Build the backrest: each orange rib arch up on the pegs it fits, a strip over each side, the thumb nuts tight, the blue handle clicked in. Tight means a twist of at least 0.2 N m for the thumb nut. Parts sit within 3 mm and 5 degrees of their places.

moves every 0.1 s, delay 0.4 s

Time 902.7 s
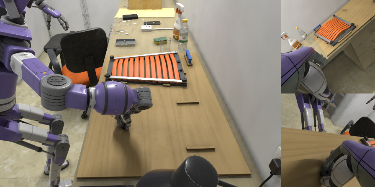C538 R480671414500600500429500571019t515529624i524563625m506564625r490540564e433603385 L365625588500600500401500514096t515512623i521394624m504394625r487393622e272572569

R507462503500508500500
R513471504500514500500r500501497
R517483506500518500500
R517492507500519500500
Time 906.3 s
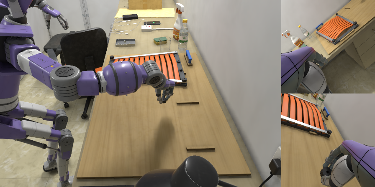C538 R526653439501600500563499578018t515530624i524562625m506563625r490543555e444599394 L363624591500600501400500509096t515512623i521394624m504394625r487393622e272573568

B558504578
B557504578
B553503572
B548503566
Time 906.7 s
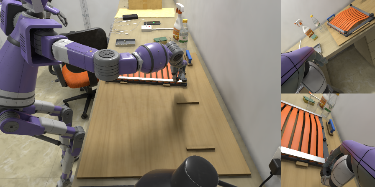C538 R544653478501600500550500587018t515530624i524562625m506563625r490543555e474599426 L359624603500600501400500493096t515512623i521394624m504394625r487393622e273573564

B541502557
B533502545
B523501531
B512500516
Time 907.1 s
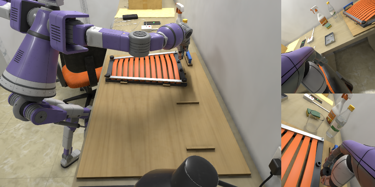C538 R559653543501600500527500596018t515530624i524562625m506563625r490543555e501599469 L350625619500600500405500469096t515512623i521394624m504394625r487393622e275573561

Rt503521493
hold
hold
hold
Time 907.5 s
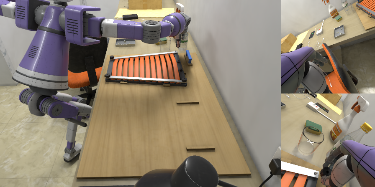C538 R560653577501600500514500599018t515530624i524562625m506563625r490543555e512599499 L343625626500600500410500457096t515512623i521394624m504394625r487393622e276573558

hold
hold
hold
R499504497
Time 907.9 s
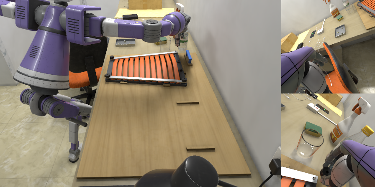C538 R560653581501600500513500599018t516530624i524562625m506563625r490543555e513599500 L342624626500600500410500456096t515512623i521394624m504394625r487393622e276573558

R499507495500501501500
R499506495
hold
Rt501521493i498489496
hold
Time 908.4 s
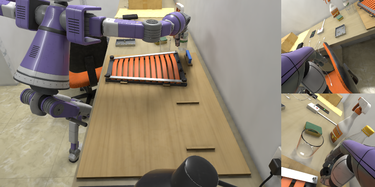C538 R560653581501600500513500599018t516530624i524562625m506563625r490543555e513599500 L342625626499600500410500456096t515512623i521394624m504394625r487393622e276573558

R500501500
R497507500
R494514499
R495515499
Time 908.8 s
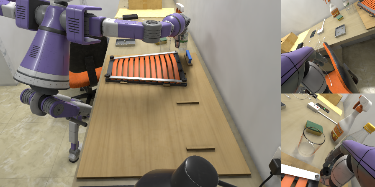C538 R559655580500600500514500599018t516530624i524562625m506563625r490543555e513599498 L342624626499600500410500456096t515512623i521394624m504394625r487393622e276573558

R498510500
R499506500500500501500
R500504500
R500504500
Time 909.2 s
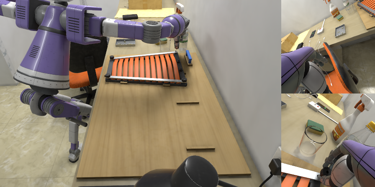C538 R558658580500600500514500599018t516530624i524562625m506563625r490543555e513600498 L342625626499600500410500456096t515512623i521394624m504394625r487393622e276573558

R500504500
hold
hold
hold
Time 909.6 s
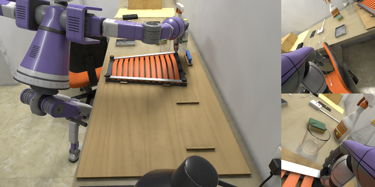C538 R558661579499600500514500599018t516530624i524562625m506563625r490543555e513601498 L342624626499600500410500456096t515512623i521394624m504394625r487393622e276573558

R500503500
R500506500500502499500
R500506500499515499500
R500503499499528500500
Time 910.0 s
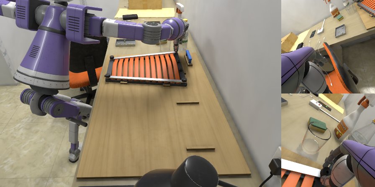C538 R558662579499600500514500599018t516530624i524562625m506563625r490543555e512601498 L342624626499600500410500456096t515512623i521394624m504394625r487393622e276573558

R500502499500536500500
R499502499500537500500
R499502500500538500500
R499502500500537500500
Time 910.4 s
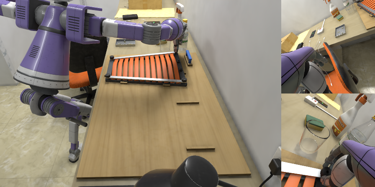C538 R558663580500600499527501596017t516530624i524561625m506563625r490543555e512601497 L342625626500600500410500456096t515512623i521394624m504394625r487393622e276573558

R499502500500526500500
R500502500500512500500
hold
hold
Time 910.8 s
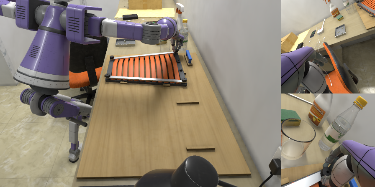C538 R557663580500600500571500571017t515530624i524561625m506563625r490543555e512600494 L342625626499600500410500456096t515512623i521394624m504394625r487393622e276573558

R500502499500497500500t502517495i498492498m500491496
R501503499500493500500t501506499i499497500m500496499
R501503499500481500500t500499500i500501500m500501500
R500503499499469501500t499499500
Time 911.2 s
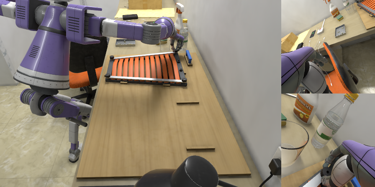C538 R557663580500600500582500558017t515530624i524561625m506563625r490543555e512600496 L342625626499600500410500456096t515512623i521394624m504394625r487393622e276573558

R501503499499462500500t499499499i500502499m500502500
R501502499500461500500t499498500i500501500m500502500
R501501499501462500500t500496500i500504500m500505500r500500501
R506499498500469501500i500505500r500499505
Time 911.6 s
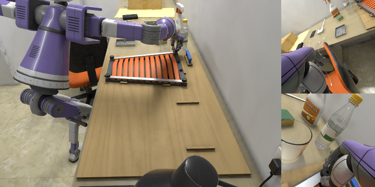C538 R558663580500600500570500572021t516528624i524563625m507564625r490543555e512600495 L342625626500600500410500456096t515512623i521394624m504394625r487393622e276573558

R516499494497482501500t500498500i499504500
R522499489496494500500i499503500r500499505
R520499484497499500500i499500500r500499505
R511499481i500499500r500499505
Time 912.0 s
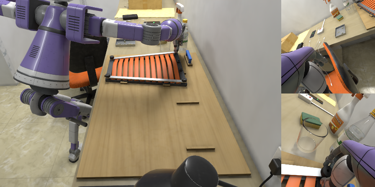C538 R558664579500600500523500597028t515525624i524568625m507568625r490543556e512601496 L342624626500600500410500456096t515512623i521394624m504394625r487393622e276573558

R496500481
R478500486r500499502
R459500496
R452501507
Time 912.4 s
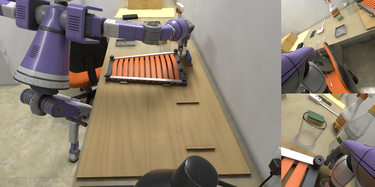C538 R565664574499600495513505599032t515524624i523571625m507570625r490541563e513603502 L342624626499600500410500456096t515512623i521394624m504394625r487393622e276573558

R459502518
R479505522m501507502
R502505521m501507502
R523501513m500502500e505505525
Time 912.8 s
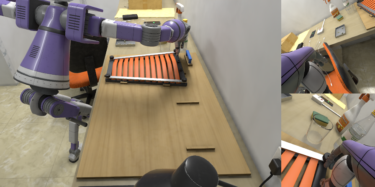C538 R559663569500600495514505599029t515524624i522565625m507570625r490540566e511601492 L342624626499600500410500456096t515512623i521394624m504394625r487393622e276573558

R541499503m500499500e505505530
R548500493m499499500
R535501485
R516501480i499496499
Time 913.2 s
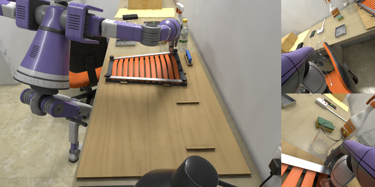C538 R550664577499600495513505599031t515524624i524570625m507570625r490540566e511601493 L342625626499600500410500456096t515512623i521394624m504394625r487393622e276573558

R497499480
R479500486
R459500497
R452501507
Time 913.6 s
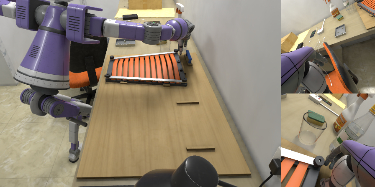C538 R565664574499600495513505599031t515524624i524571626m506570625r490540566e513603503 L342624626499600500410500456096t515512623i521394624m504394625r487393622e276573558

R462502517i502506501
R480505522i501502501m501507503
R502504521m501507502
R523500513m501501500
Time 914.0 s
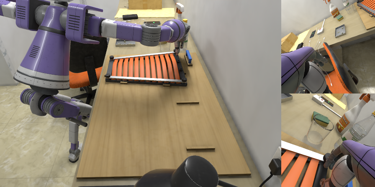C538 R556663569500600496515504599027t515524624i523567624m505566624r490540566e511600492 L342624626499600500410500456096t515512623i521394624m504394625r487393622e276573558

R542500503
R548500494
R537501485m499496499e501501515
R517500480i498496499
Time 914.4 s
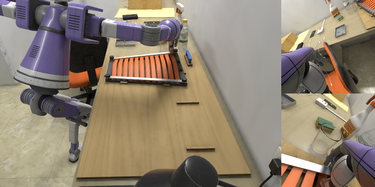C538 R550664577499600495513505599032t515524624i524570626m506570625r490540566e511601493 L342625626499600500410500456096t515512623i521394624m504394625r487393622e276573558

R497499480
R478500486i500499500
R459500496
R452501507i501501500
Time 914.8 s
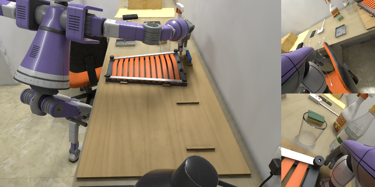C538 R566664574499600495513505599032t515524624i524571626m507570625r490540566e513604503 L342624626499600500410500456096t515512623i521394624m504394625r487393622e276573558

R461501517
R479505522m501507503
R503504521m500506502
R523501513m500501500
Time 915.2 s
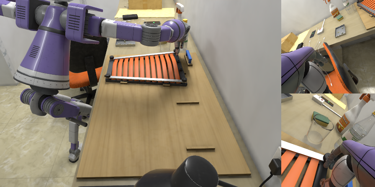C538 R556663569500600496515504599028t515524624i523567625m505566624r490540566e511600492 L342624626499600500410500456096t515512623i521394624m504394625r487393622e276573558

R541500503
R547500493
R537500484
R517500480
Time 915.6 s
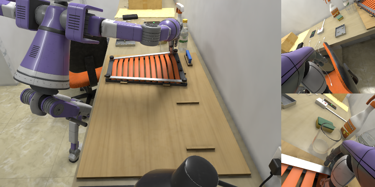C538 R550664577499600495513505599031t515524624i524570625m506570625r490540566e511601493 L342625626499600500410500456096t515512623i521394624m504394625r487393622e276573558

R497499480
R478500486
R459500496
R453500507
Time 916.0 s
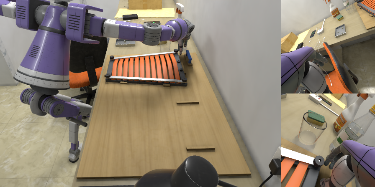C538 R565664575499600495513505599032t515524624i524571625m506570625r490540566e513604503 L342625626499600500410500456096t515512623i521394624m504394625r487393622e276573558

R462501518i501505501
R481505522e503502511
R502504521m501505502e504504519
R523499513m500501501e504505523
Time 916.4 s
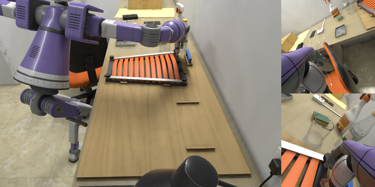C538 R558663569500600495514505599029t515524624i523565624m506570625r490540566e511601492 L342624626499600500410500456096t515512623i521394624m504394625r487393622e276573558

R541500503e504507529
R548500493
R537501484i500499500m499496499
R517501480
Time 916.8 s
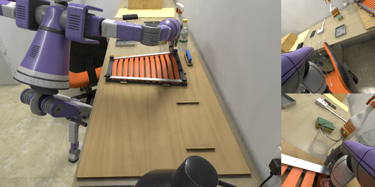C538 R550664577499600495513505599031t515524624i524570625m507570625r490540566e511601493 L342625626499600500410500456096t515512623i521394624m504394625r487393622e276573558

R497499481
R478499486
R459500495
R452501507
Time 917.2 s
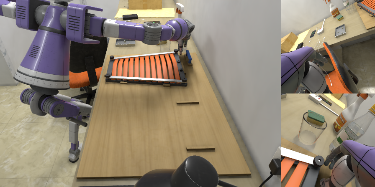C538 R566664574499600495513505599031t515524624i524570625m506570626r490540566e513603503 L342624626499600500410500456096t515512623i521394624m504394625r487393622e276573558

R463501517i501505501m500501500
R479504523m501507502
R503503521i500501500m501505501
R517500515501500500500m500501500
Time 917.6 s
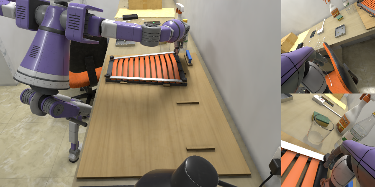C538 R556663569500600496514504599028t515524624i523567625m505566624r490540566e511601492 L342624626499600500410500456096t515512623i521394624m504394625r487393622e276573558

R526500509504500500500
R525501505505500499500
R516501502
Rm500499500
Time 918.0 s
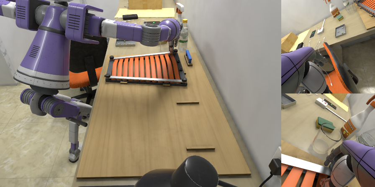C538 R549664577499600495513505599031t515524624i523570625m506570625r490540566e511601493 L342625626499600500410500456096t515512623i521394624m504394625r487393622e276573558

hold
hold
R510500496497500500500
R520500491495500500500
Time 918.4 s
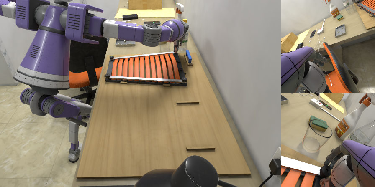C538 R558664580500600500513500599031t515524624i523570625m506570625r490540566e512604498 L342624626499600500410500456096t515512623i521394624m504394625r487393622e276573558

R521499487496500501500i500499500
R514500483
R502500481
R487500483
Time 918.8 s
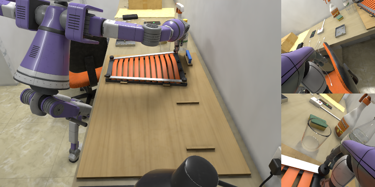C538 R560664578500600497513503599031t515524624i524571625m506570625r490540566e512604500 L342624626499600500410500456096t515512623i521394624m504394625r487393622e276573558

R466499492
R452500502
R455501514i502504501
R470504521e501497503
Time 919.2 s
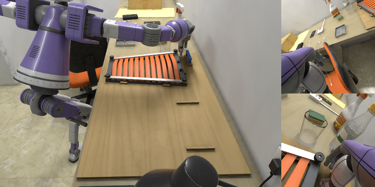C538 R564664571499600495513505599031t515524624i524570625m506570625r490540566e512604500 L342624626499600500410500456096t515512623i521394624m504394625r487393622e276573558

R495504522m501507502e504502517
R514500518m500502500e504506522
R534501507
R547500497m500499500
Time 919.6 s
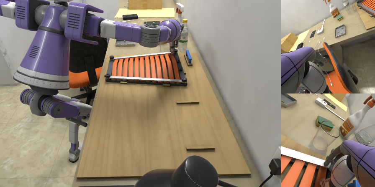C538 R549663573500600495514505599030t515524624i524570626m506567625r490540566e511600489 L341624626500600500410500456096t515512623i521394624m504394625r487393622e276573558

R542500488
R524500482i499497499
R502500481
R486499483
